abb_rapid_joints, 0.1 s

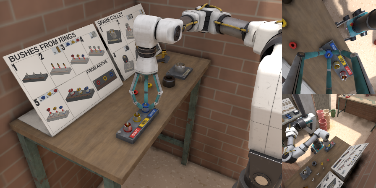R joints 92 29 -82 128 92 -97 -25, 443 3 50, 0 0 -100, -57 82 0, 26, tips 0 -20 199, 16 9 200, -16 9 200. Torso joints 284. Base. Camera 16 610 573, 50 -68 -54, -80 -60 0
MoveAbsJ [92.5,28.7,-82.0,128.3,92.1,-96.7,-25.1], vmax, fine, tool0;
g_MoveTo 25.7;
Set_thumb [0.0,-20.4,199.2];
Set_index [16.3,9.1,200.0];
Set_middle [-16.4,8.9,199.9];
Set_torso [284.1];
Set_base [0.0,0.0,0.0];

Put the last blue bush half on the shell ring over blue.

MoveAbsJ [92.3,28.7,-82.2,128.3,91.8,-96.6,-25.1], vmax, fine, tool0;
g_MoveTo 11.1;
Set_thumb [0.0,-16.4,198.5];
Set_index [10.9,5.8,198.5];
Set_middle [-10.5,5.6,198.0];
Set_base [-0.1,0.1,0.0];
